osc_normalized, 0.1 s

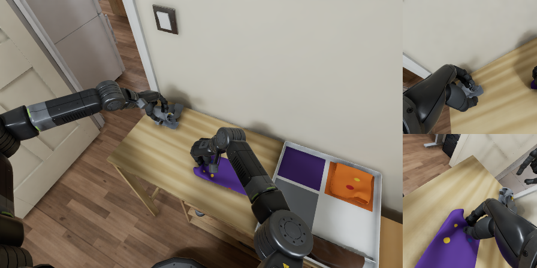R 525 98 857, 1 -4 -100, -10 99 -4, 1, tips 15 35 126, 24 51 126, 7 51 126, -10 40 63, -21 39 57. L 582 303 982, 7 -21 -97, -100 2 -8, 29, tips 15 -25 124, 23 -69 125, 7 -69 125, -10 -40 66, -21 -39 60. Base. Camera 182 -123 1613, 50 31 -81, 47 -88 -5

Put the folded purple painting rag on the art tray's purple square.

[0.000, 0.000, 0.000, 0.000, 0.000, 0.000, 1.00, 0.000, 0.000, 0.000, 0.000, 0.000, 0.000, 0.000, 0.000, 0.000, 0.000, 0.000, 0.000, 0.002, 0.003, -0.007, 0.000, 0.000, 0.000, 0.000, 0.000, 0.000, 0.39, 0.000, 0.000, 0.000, 0.000, 0.000, 0.000, 0.000, 0.000, 0.000, 0.000, 0.000, 0.000, 0.000, 0.000, 0.000, 0.000, 0.000, 0.000]
